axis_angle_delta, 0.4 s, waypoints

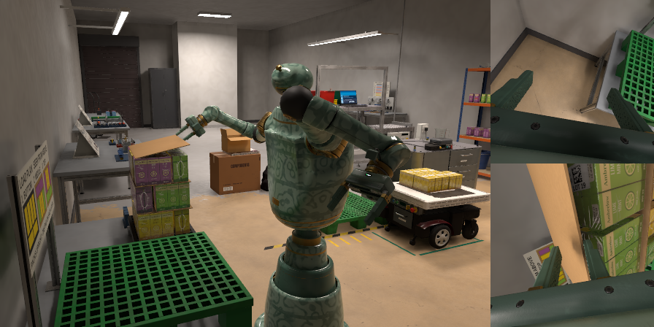R 418 -578 561, 82 0 -57, -57 -1 -82, 34. L 220 559 514, 74 16 -66, 21 -98 0, 110. Base. Camera 786 1280 838, -35 -91 -22, -93 36 0

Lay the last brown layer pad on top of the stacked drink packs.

right position: -0.3 0.0 -5.0; rotation: 0.41 0.41 0.82 0.1
left position: 0.0 0.0 0.0
base: 0.0 0.0 0.0
